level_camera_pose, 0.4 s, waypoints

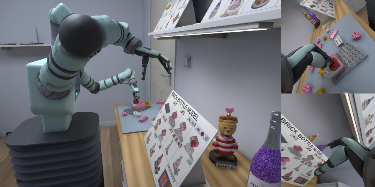R 56 121 643, 21 95 -23, 97 -23 -7, 81, tips 13 -10 103, 18 89 104, 3 89 105. L -43 419 1237, -1 100 0, -60 -1 80, 0, tips 12 -39 103, 17 -38 104, 4 -38 103. Base. Camera 504, 0 29 96, 100 2 0
R514530411521595477597477493081t500500500i500500500m500500500 L489605559499600500440499580000t500500500i500500500m500500500 B500500500

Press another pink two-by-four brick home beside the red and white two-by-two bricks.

R514530411521595477597476493081 L489603559500600500440500580000t502497499i500501500m500498501
